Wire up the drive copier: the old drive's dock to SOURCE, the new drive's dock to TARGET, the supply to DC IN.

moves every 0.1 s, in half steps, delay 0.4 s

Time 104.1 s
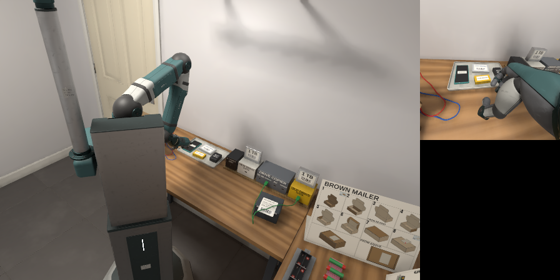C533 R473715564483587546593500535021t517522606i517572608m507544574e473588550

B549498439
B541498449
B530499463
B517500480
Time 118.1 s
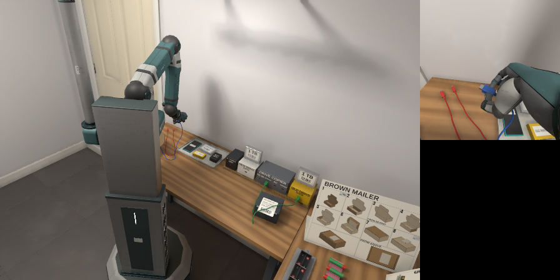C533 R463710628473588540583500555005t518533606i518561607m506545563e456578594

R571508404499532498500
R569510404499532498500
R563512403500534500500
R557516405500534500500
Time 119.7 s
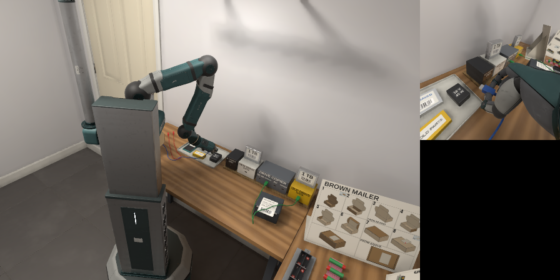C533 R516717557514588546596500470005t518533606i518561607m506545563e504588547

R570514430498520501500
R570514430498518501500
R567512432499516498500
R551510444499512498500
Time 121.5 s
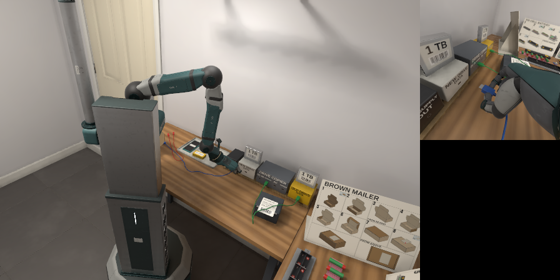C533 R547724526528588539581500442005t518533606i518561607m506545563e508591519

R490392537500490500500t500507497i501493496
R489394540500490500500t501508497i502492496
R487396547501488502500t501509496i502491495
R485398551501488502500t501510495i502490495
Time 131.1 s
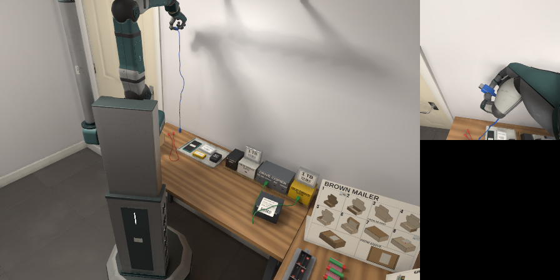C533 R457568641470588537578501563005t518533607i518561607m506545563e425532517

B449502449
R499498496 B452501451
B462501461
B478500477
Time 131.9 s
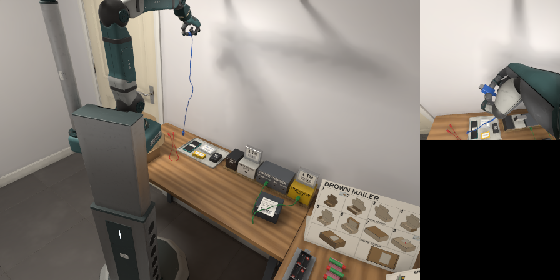C533 R479568604478588542589500545005t517533606i518561607m506546563e422532492

hold
hold
hold
hold
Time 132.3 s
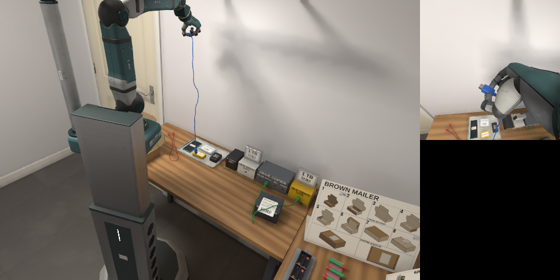C533 R479568605478588542589501545005t517533606i518561607m506545563e422532491

hold
hold
hold
hold
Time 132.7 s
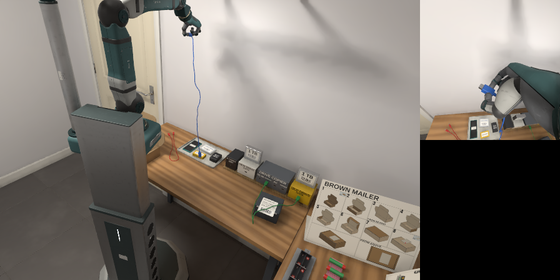C533 R480568605478588542589501545005t517533606i518561607m506546563e422532491

hold
hold
hold
hold
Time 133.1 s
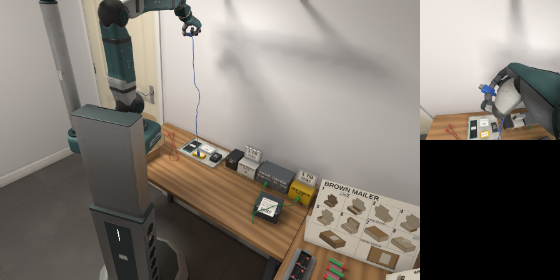C533 R480568604478588542589501545005t517533606i518561607m506545563e422532491

hold
hold
hold
hold
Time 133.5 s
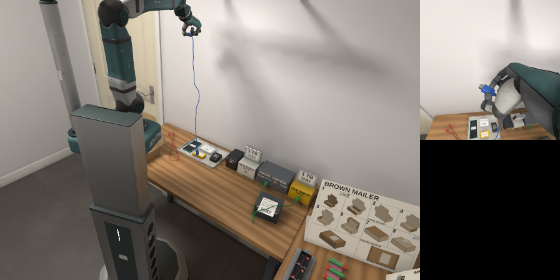C533 R480568604478588542589501545005t517533606i518561607m506545563e422532491

hold
hold
hold
hold
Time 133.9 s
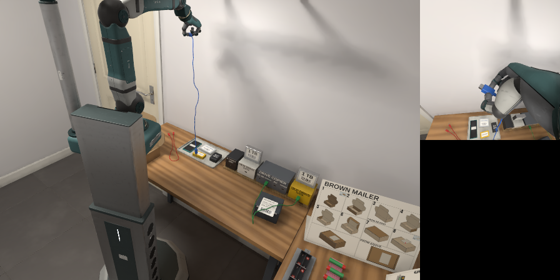C533 R480568604478588542589501545005t517533606i518561607m506545563e422532491

hold
hold
hold
hold
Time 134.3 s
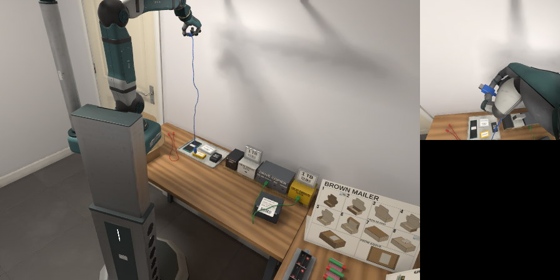C533 R480568604478588542589501545005t517533606i518561607m506546563e422532491

hold
hold
hold
hold
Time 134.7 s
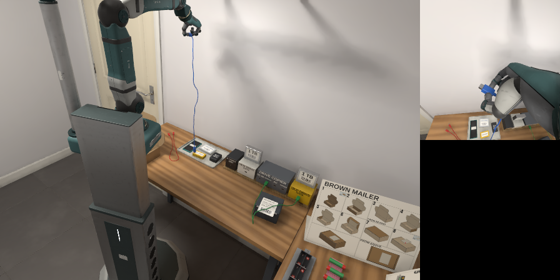C533 R480568604478588542589501545005t517533606i518561607m506546563e422532491

hold
hold
hold
hold
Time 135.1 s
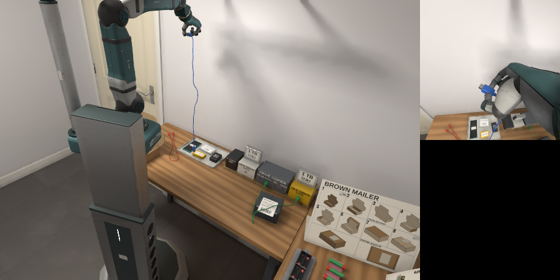C533 R480568604478588542589501545005t517533606i518561607m506546563e422532491

hold
hold
hold
hold
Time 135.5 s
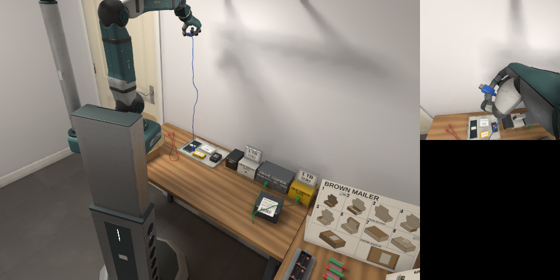C533 R480568604478588542589501545005t517533606i518561607m506545563e422532491

hold
hold
hold
hold
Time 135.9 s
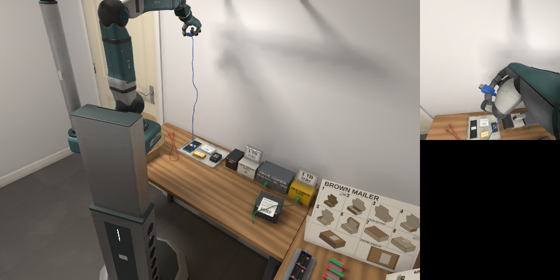C533 R480568604478588542589501545005t517533606i518561607m506546563e422532491

hold
hold
hold
hold
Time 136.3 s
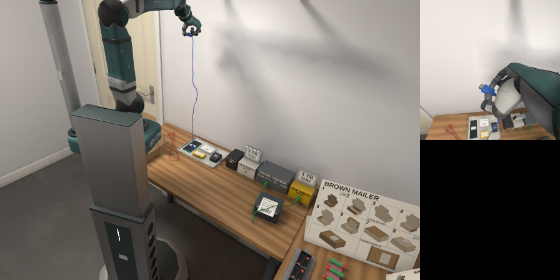C533 R480568604478588542589501545005t517533606i518561607m506546563e422532491

hold
hold
hold
hold
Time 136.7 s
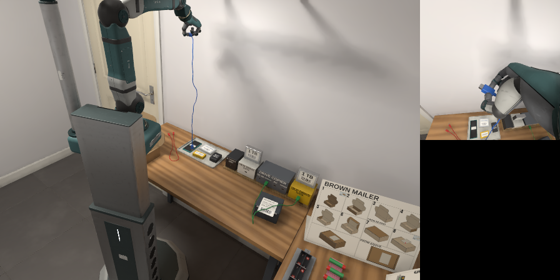C533 R480568604478588542589501545005t517533606i518561607m506546563e422532491

hold
hold
hold
hold
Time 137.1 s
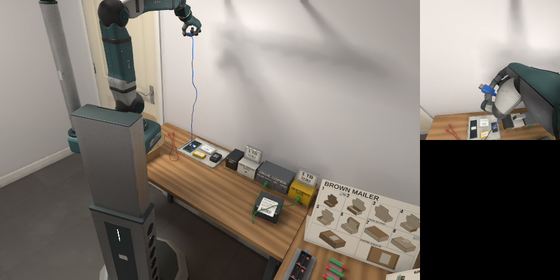C533 R480568604478588542589501545005t517533606i518561607m506546563e422532491

hold
Rt502504499
hold
hold
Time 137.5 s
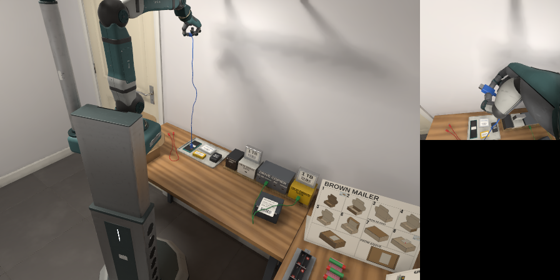C533 R480568604478588542589501545005t517533606i518561607m506546563e422532491

hold
hold
hold
hold
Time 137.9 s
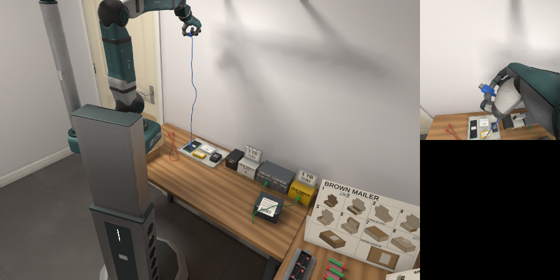C533 R480568604478588542589501545005t518533606i518561607m506545563e422532491

hold
hold
hold
hold
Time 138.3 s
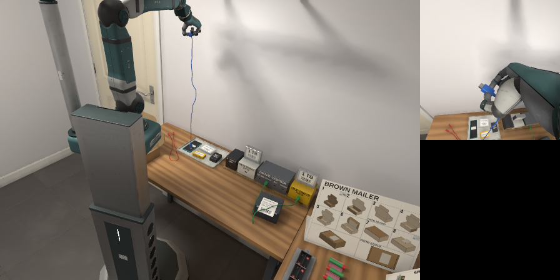C533 R480568604478588542589501545005t519532607i518560607m506545563e422532491

hold
R506500498500502500500
R513500493
R520502490500506500500
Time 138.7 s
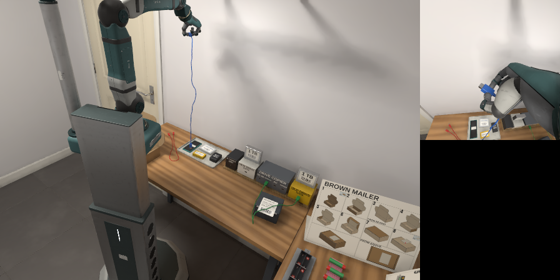C533 R480568604478588542589501545005t519532607i518560607m506546563e422532491

R527502486500508500500
R534502483500510500500
R541502478500510500500
R549504472500512500500
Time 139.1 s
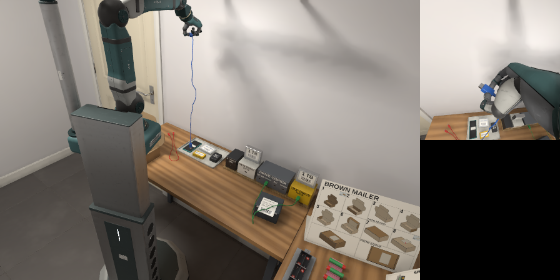C533 R481568604479588542590501544005t519532607i518560607m506545563e422532491

R554504466499514498500
R560504459500516500500
R566504455500518500500t499505498i500497498
R573502447500520500500i501496498
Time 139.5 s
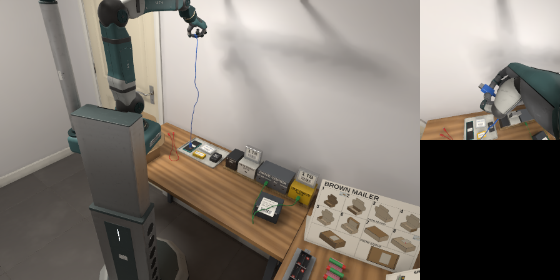C533 R488569600481588544593501538005t519532607i518560607m506546563e422532491

R577502439499522498500t500507497i501495497
R580500430500524500500t501508497i501493497
R581500421500526500500t501509496i501492496
R581500414499526498500t501510495i502491495
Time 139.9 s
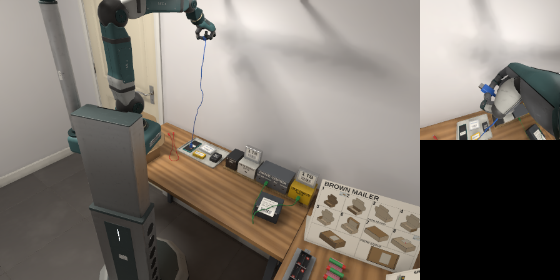C533 R499569594486588546596501528005t519532607i518560607m506546563e421532492

R579500411499526498500
R572500411499526498500
R563502413500524500500
R555504416498522501500
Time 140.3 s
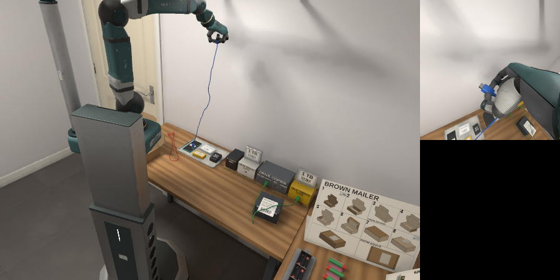C533 R516569579495588548600501509005t518533607i518561607m506546563e421532493

R549508420497520500500
R542514428499518498500
R535520435499516498500
R529524442500514500500
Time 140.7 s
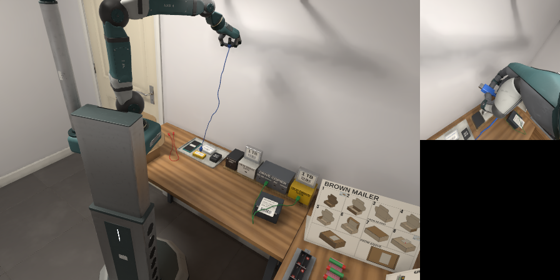C533 R530570563503588548600501492005t518533606i519561607m506546563e421532494

R524528448500512500500t501508496i501492496
R520530456500510500500t501507497i501493497
R516530464500508500500t500504498i500496498
R512530472500506500500
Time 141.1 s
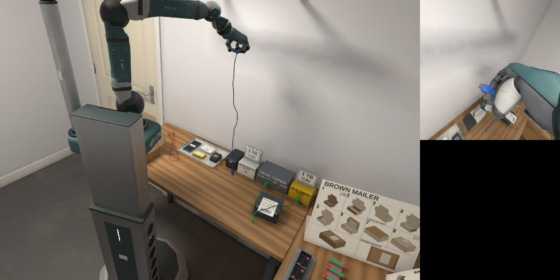C533 R537572551508588547598501482005t518533606i519561607m506546563e422532495

R509530479500504500500
R505530486
R503530493
R500526497500500500500
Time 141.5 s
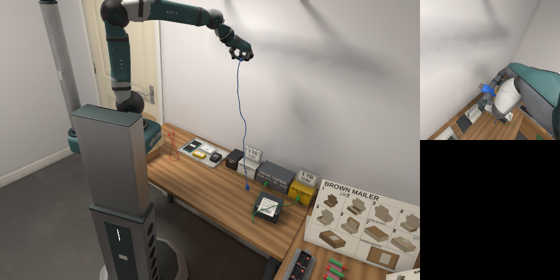C533 R542579542512588546596501474005t518533607i518561607m506546563e422532495

R499522498
R499516498
R500512500
hold
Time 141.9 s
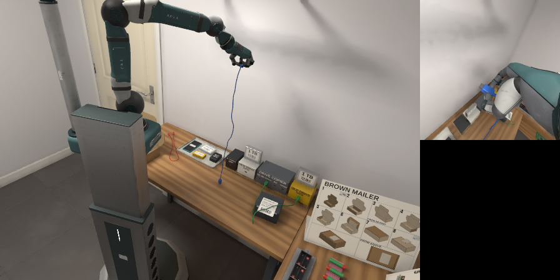C533 R542585540513588546596501472005t518533606i518561607m506546563e423532496

hold
hold
hold
hold
